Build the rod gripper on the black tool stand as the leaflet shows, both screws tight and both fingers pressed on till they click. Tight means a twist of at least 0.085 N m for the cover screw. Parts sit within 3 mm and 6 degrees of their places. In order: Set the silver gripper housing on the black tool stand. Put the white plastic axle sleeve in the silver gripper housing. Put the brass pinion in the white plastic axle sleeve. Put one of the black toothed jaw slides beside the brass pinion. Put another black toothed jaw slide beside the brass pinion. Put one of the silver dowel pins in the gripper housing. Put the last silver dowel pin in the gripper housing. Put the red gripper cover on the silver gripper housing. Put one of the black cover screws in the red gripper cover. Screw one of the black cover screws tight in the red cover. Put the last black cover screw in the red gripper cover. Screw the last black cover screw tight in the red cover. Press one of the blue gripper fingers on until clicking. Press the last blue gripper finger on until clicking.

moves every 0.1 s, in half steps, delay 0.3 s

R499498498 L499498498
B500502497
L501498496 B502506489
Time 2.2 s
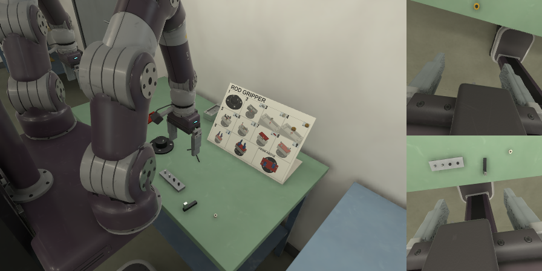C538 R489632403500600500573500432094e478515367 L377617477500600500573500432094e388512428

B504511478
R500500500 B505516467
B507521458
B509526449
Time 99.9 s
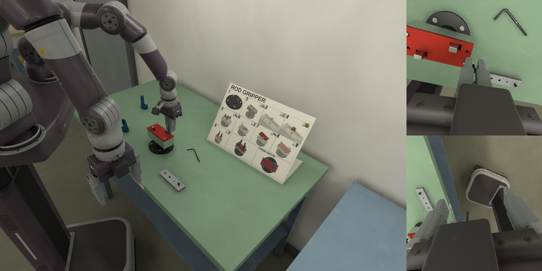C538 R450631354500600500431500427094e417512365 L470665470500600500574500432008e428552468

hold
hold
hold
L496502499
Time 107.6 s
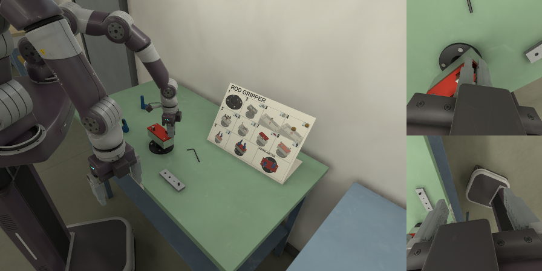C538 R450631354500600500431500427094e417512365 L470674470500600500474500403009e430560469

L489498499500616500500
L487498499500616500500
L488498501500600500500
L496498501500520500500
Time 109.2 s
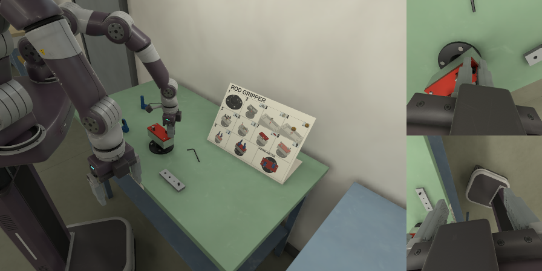C538 R450631354500600500431500427094e417512365 L470674471499600500502500400013e430560470

L499498496500568500488
L500498494500610500500
L500498492500618500500
L497498490500616500500
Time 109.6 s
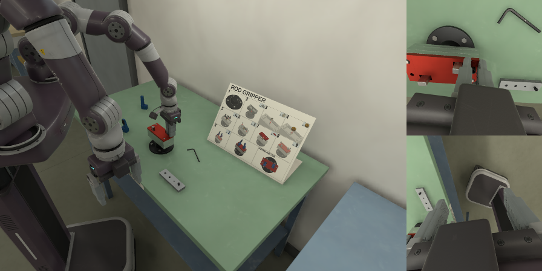C538 R450631354500600500431500427094e417512365 L470674472500600500556500417013e430560471

L495498491498616501500
L494498491498618501500
L492498494499616498500
L490498494499616498500
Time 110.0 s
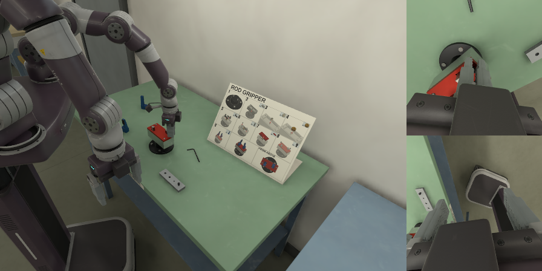C538 R450631354500600500431500427094e417512365 L470674471500600501475501403008e430560469

L489498497500616500500
L489498499500616500500
L488498501500610500500
L492498500500568500500
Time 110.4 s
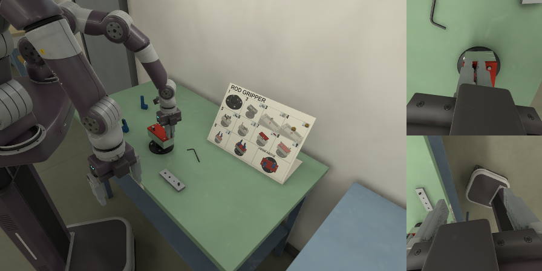C538 R450631354500600500431500427094e417512365 L469674469500600500409501458008e430559468

hold
L496498499500504500500
hold
hold
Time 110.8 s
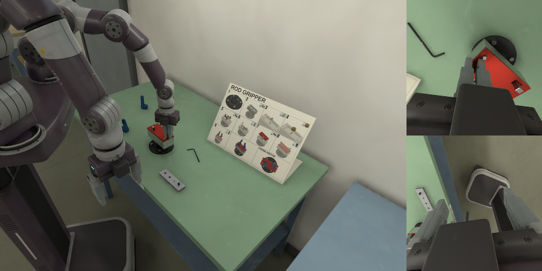C538 R450631354500600500431500427094e417512365 L467674469501600500405500530008e429558468

L500498500499450502510
L504498499499400502505
L508498500500384500500
L507498504500384500500
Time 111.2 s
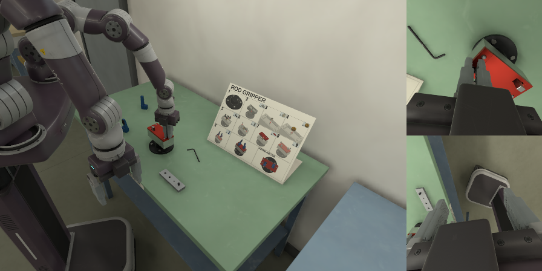C538 R450631354500600500431500427094e417512365 L467674469501600500405501532008e429558468

L506498507500384500500
L506500507500384500500
L504500507500382500500
L501498510500382500500
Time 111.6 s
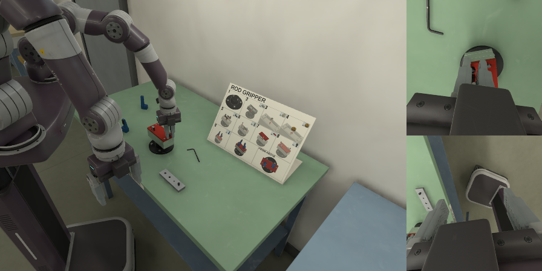C538 R450631354500600500431500427094e417512365 L469674469500600500412500453013e430559468

L499498511500384500500
L498498509500384500500
L496498509500384500500
L494498508500400500500
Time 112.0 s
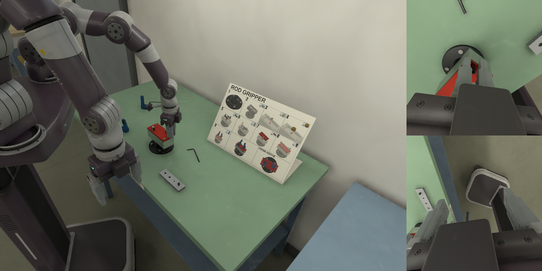C538 R450631354500600500431500427094e417512365 L470674470500600500470500405013e430560469

L497498503500482500500
L501498496500570500487
L502498491500610500500
L500498492500616500500
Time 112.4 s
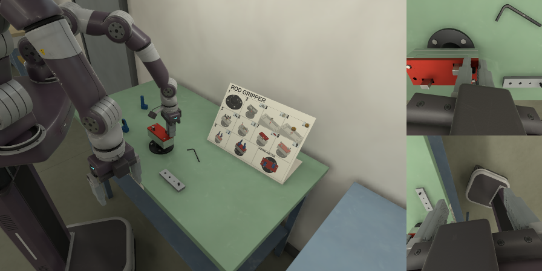C538 R450631354500600500431500427094e417512365 L470674472500600500560500420013e430560471

L495498491498616501500
L494498491498618501500
L492498492499618498500
L492498494499616498500
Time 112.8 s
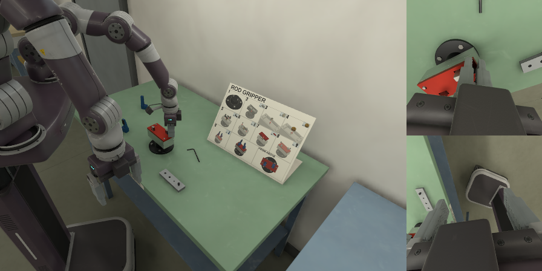C538 R450631354500600500431500427094e417512365 L470674471500600501497501400009e430560470

L491498496498616501500
L489498497500614500500
L487498499500616500500
L490498501500600500500
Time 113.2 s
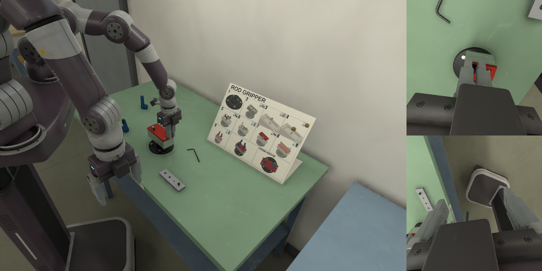C538 R450631354500600500431500427094e417512365 L469674469500600500420501440009e430559468

L496498501500518500500
L502498501501432502510
L507498502501392502504
L507498502500382500500
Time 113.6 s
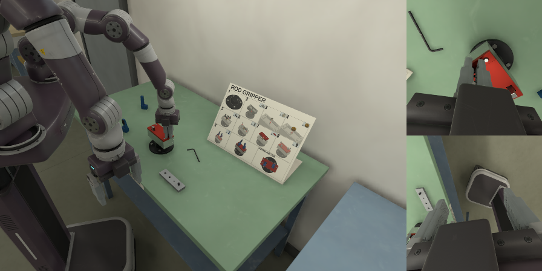C538 R450631354500600500431500427094e417512365 L467674469501600500402501519009e429558468

L505498505500382500500
L504498507500384500500
L505498509500384500500
L503498510500384500500
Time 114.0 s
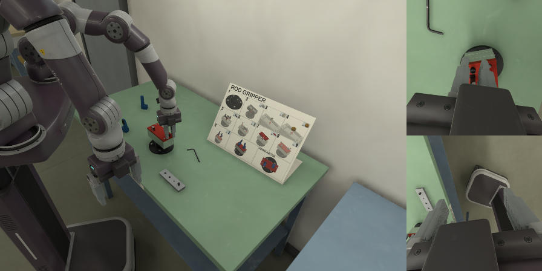C538 R450631354500600500431500427094e417512365 L469674469500600500412500453019e430559468

L499500511500384500500
L496500509500384500500
L496498509500384500500
L496498507500400500500
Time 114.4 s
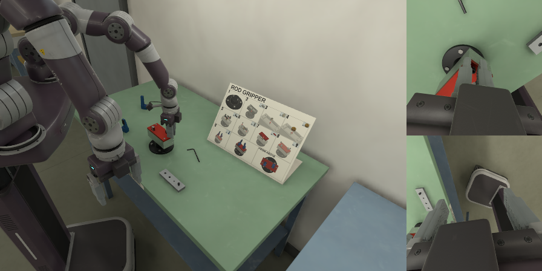C538 R450631354500600500431500427094e417512365 L470674471500600500480500402013e430560470

L497498503500482500500
L499498496500570500487
L500498492500610500500
L499498490500616500500
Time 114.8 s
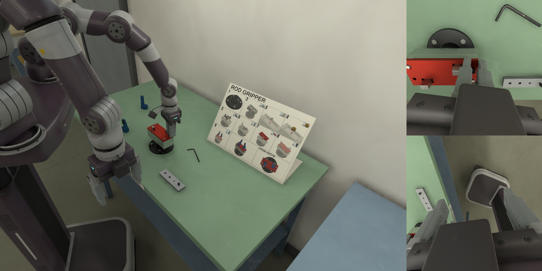C538 R450631354500600500431500427094e417512365 L470674472500600500560500420013e430560471

L497498490499616498500
L495498491499616498500
L494498493500616500500
L492498494500616500500
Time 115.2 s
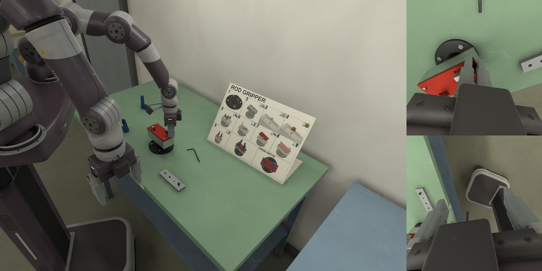C538 R450631354500600500431500427094e417512365 L470674471499600500496500400008e430560470

L491498496500616500500
L489498497500618500500
L487498499500616500500
L488498501498608501500
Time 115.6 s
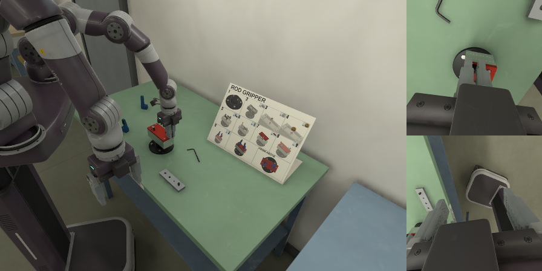C538 R450631354500600500431500427094e417512365 L469674469500600500420500439008e430559468

L492498502500566500500
L496498501500524500500
hold
hold
